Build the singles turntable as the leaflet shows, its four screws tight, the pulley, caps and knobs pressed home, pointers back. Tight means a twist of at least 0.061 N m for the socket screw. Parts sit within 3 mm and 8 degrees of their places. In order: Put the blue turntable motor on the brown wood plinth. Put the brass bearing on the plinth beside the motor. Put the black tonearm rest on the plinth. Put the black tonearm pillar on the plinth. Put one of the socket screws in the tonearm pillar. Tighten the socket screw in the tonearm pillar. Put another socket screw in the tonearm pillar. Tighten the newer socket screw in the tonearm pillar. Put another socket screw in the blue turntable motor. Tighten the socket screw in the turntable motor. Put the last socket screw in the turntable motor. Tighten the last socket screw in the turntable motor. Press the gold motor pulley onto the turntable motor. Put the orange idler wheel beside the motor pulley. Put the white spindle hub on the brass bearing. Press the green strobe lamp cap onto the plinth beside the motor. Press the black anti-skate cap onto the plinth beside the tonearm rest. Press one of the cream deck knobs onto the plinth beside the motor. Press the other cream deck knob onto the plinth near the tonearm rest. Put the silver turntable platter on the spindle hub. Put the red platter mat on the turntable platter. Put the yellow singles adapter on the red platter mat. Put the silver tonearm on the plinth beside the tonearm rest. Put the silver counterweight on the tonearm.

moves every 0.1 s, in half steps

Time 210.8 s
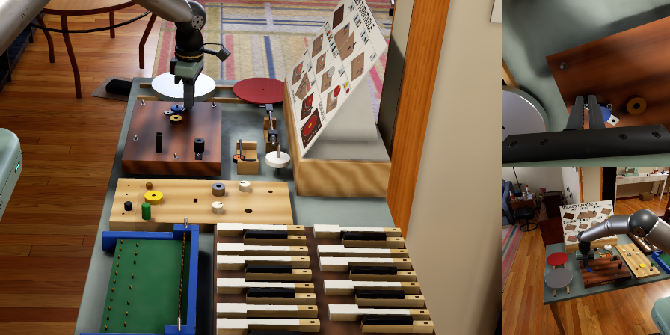C531 R471716679499600501482500402007e409613631

hold
hold
R501500501499448499515
R501500504499398499505
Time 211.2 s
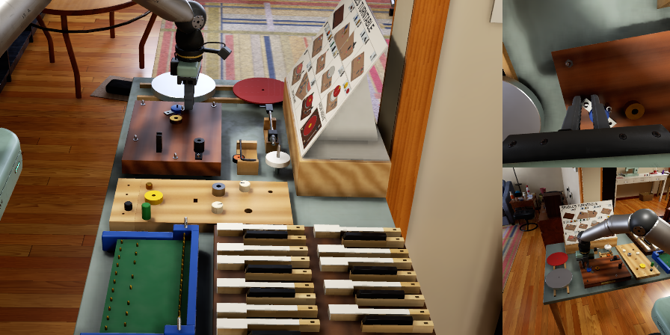C531 R471716679500600500507500400022e409613630

R500500506500382500500
R496498507500382500500
R494498509500384500500
R493500507500384500500
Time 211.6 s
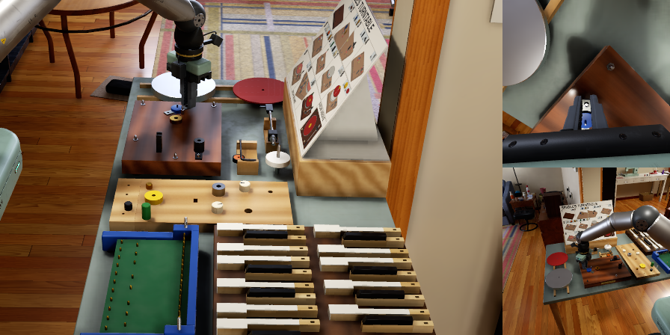C531 R470716681500600500582500443012e415612625

R494500503500384500500
R494500500500392500500e515496484
R496500501500432500500
hold
